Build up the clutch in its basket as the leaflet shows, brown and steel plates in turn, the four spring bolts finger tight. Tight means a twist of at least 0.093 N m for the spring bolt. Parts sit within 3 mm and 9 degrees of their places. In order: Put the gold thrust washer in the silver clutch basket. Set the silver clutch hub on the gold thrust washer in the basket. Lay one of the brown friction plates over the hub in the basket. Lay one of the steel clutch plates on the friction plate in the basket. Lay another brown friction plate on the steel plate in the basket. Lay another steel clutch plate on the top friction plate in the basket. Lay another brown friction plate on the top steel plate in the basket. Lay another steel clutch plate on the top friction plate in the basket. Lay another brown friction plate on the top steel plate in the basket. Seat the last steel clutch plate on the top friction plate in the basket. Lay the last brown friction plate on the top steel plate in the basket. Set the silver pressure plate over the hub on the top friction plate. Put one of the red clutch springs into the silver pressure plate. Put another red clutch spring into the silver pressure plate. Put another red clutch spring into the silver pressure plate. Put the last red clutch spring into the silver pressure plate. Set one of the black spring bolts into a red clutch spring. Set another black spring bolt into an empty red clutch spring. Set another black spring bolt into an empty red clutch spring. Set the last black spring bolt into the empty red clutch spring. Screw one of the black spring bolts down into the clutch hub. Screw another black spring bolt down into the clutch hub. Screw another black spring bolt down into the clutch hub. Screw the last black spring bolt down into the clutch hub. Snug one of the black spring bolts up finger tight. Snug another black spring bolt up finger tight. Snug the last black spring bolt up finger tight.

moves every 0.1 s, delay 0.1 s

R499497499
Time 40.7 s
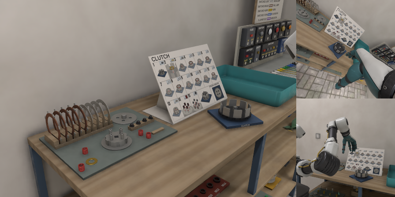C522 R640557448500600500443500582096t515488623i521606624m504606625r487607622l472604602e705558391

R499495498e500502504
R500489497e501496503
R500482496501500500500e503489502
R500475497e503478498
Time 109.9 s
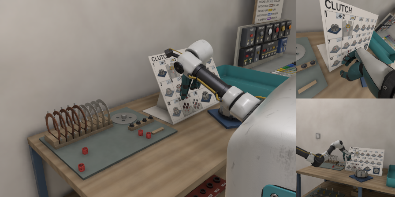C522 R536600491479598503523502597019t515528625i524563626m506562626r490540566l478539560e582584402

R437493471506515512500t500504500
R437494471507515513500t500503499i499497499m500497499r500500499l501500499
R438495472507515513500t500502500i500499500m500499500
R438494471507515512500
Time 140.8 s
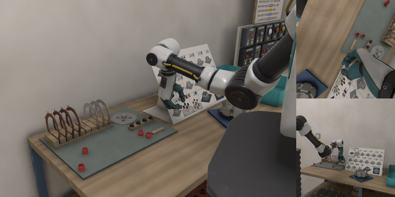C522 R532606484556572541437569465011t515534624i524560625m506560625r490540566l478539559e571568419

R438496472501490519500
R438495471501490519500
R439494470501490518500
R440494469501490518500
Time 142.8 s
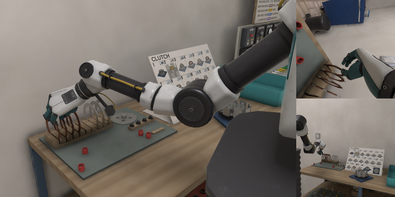C522 R430602444452571552427500432011t515534624i524560625m506560625r490540566l478539559e533566391

hold
hold
hold
R496505504
R491511508500499501500
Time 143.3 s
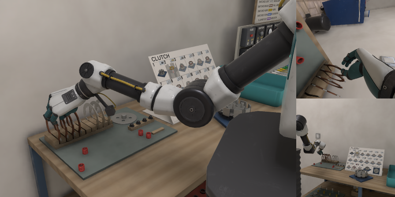C522 R430602444452571552427500432011t515534624i524560625m506560625r490540566l478539559e533566391

R490512510
R493508507
R496504503
hold
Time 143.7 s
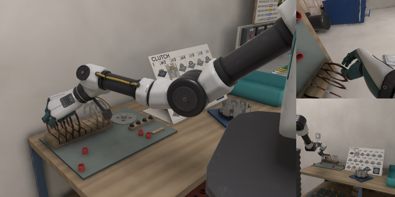C522 R426607448451571551427500431011t515534624i524560625m506560625r490540566l478539559e529560395

hold
hold
R501498498
hold
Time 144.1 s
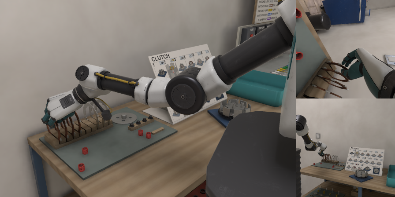C522 R426607448451571551427500431011t515534624i524560625m506560625r490540566l478539559e529559395

hold
Rt500504500i500497500m500495500
hold
Rt500504500m500495500
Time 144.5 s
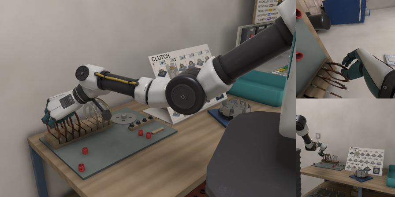C522 R426607448451571551427500431010t515534624i524559625m506559625r490540566l478539559e529560395

Rt500503500i500497500m500495500
Rt500503500m500495500
Rt500500501i500497501m500499500
Rt500499500i500496500
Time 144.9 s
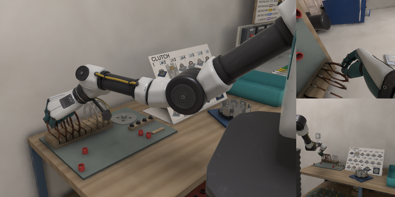C522 R426607448451571551427500431002t515538624i524555625m506553626r490540566l478539559e529560395

Ri500495500m500501499
Rt501511497i499497499m500494498r500500499
Rt502520493i498495497m499490496r500500497l501500498
Rt503526489i497492495m499488494
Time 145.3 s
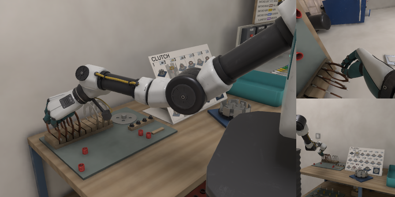C522 R426607448451571551427500431000t515537625i524552626m506553625r490540566l478539559e529560395

R501497498i497490495m499488493r500500497l501501497
R505489494m498487493r500500497
R510480489t503523490l501500498
R517471482r500500497l500500498
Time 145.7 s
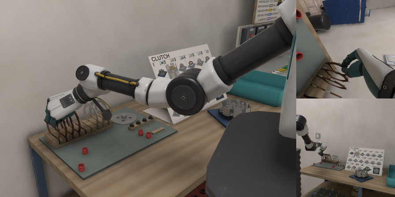C522 R426606447451571551427500431000t515540624i523553625m508552625r490540562l479540556e530561394

R521466477
R523464475r500501497l500500498
R523464477
R528465480500501498500t503523490r500501498l500501498
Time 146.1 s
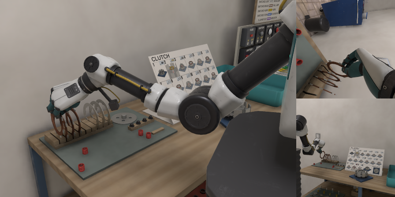C522 R433595441451571551427499431000t514540624i522553625m504551625r490540560l479540554e537570387

R536467485500502496500
R549475496499503492500
R559484506499505489500r500501499l500501499
R564491514500506487500
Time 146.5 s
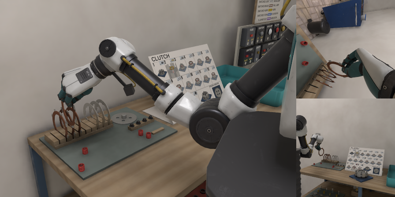C522 R448582434456573552426503433000t514540624i522553625m503551625r490541557l478541552e543575383

R565494517500506485500
R564498520500506484500t502523490r499501499
R562501524500506483500
R561504527501506483500
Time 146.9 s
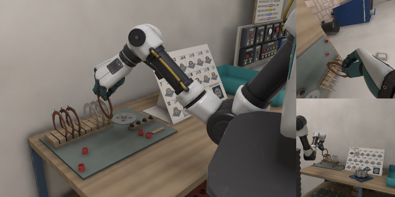C522 R475580440474580555423517439000t514540624i522553625m503551625r490542556l478542551e555579391

R559505530501506483500
R559506531501506482500
R558507532501507482500
R559508532502507482500m501487493
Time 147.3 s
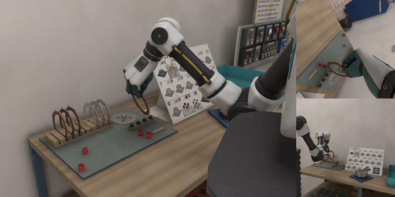C522 R497582451495582557423533445000t514540624i522553625m503551625r490543556l478542551e573577407

R558508531503507482500
R557508530503507482500t501523490
R556508530503506483500m496488493
R557509531503506483500
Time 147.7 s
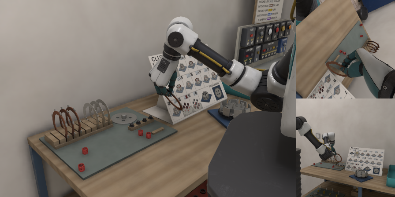C522 R525586465524578558430556454000t515540624i523553625m509551625r490543556l478542551e592568420

R557508533503506484500
R556507534503505484500
R555505536503505485500
R554506535502505486500i499491496m499487492
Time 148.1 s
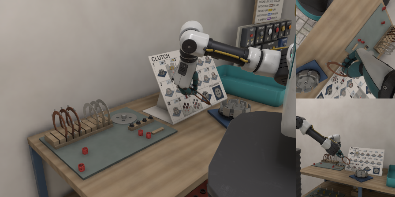C522 R550590479545567558442572462000t514540624i523553625m506552625r490543556l478542551e609553430

R556506535501506487500
R557507533501506487500
R554507530501506488500
R544509523501504491500
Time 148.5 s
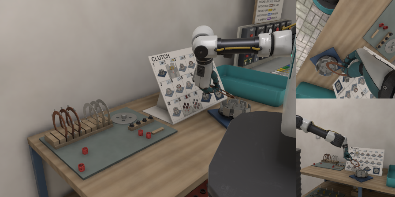C522 R573592493562556555454583468000t515540624i524553625m509552625r490543556l478542551e619536435

R533510517501503494500
R519512509501501496500
R507513502
R500508499
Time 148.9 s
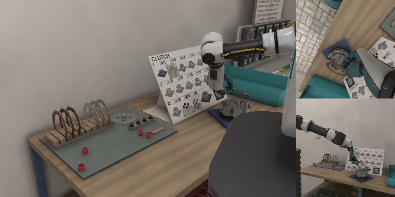C522 R588596501569549553460587470000t515540624i524553625m509552625r490543556l478542551e620535435

Ri498492497m496486492
hold
hold
hold
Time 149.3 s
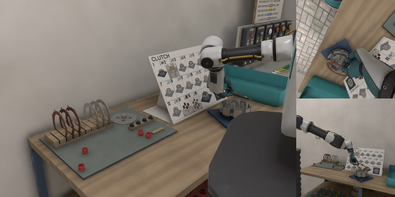C522 R588599501570549553461587470000t515540624i524553625m508552625r490543556l478542551e619540433

hold
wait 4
R500507497500499497500
R500515495499497495500
R500518495499497495500
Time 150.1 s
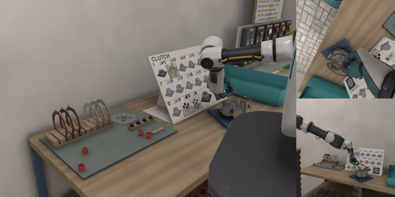C522 R588600501570548553463588470000t515540624i524553625m507552625r490543556l478542551e619542432

R500514497
R500512498500499499500
R499512498i498492497m497485491
R499509499
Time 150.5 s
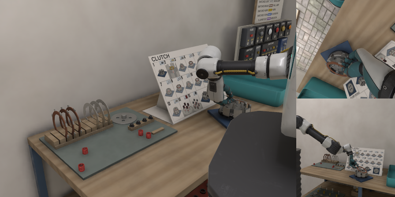C522 R588607500570546555467589468000t515540624i524553625m507552625r490543556l478542551e614552428

R499508499
hold
R500501499
hold
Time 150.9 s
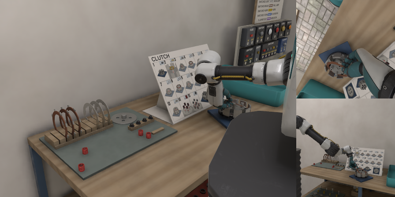C522 R588611500570546555467589468000t515540624i524553625m508552625r490543556l478542551e612556426

R500498499
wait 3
R499498500
hold
R499498499
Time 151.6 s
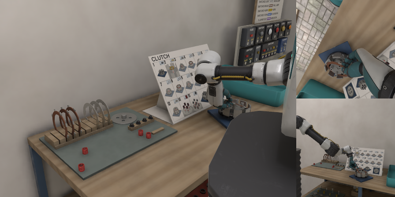C522 R588611500570546555467589468000t515540624i524553625m508552625r490543556l478542551e612556426

hold
Rt501522490i498493497m497484490
hold
Rt500512496i499496499m498492496
R500497499t501500500i501500500m501500500
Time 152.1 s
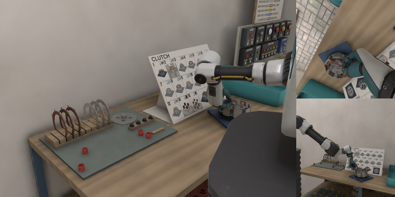C522 R588611500570546555467589468000t515540624i523553625m506551625r490543556l478542551e612556426

Rt500498500i500502500m501502500
R500497499t500496500i500504500m501504500
R494497495m501503500
R484497488
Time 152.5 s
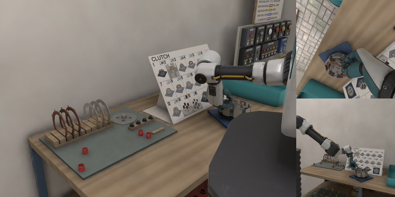C522 R588611500570546555467589468003t515537624i523555625m507554625r490543556l478542551e612556426

R480492485t500500499m501502500
R485483487t500501500r500500501
R492479493m499503500r500498503l500500503
Rm499502500r500498506l500499504
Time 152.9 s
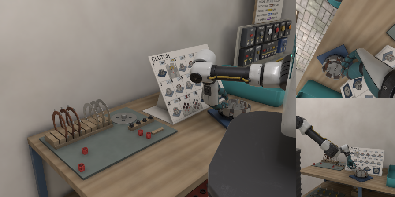C522 R582608496570546555467589468007t515536624i524558625m508557625r490543556l478542551e610558425

Rm499501500r500500504l501498506
Rt500499500m499500500r500500503
Rr500500502l500500502
Rr500500502l500500502
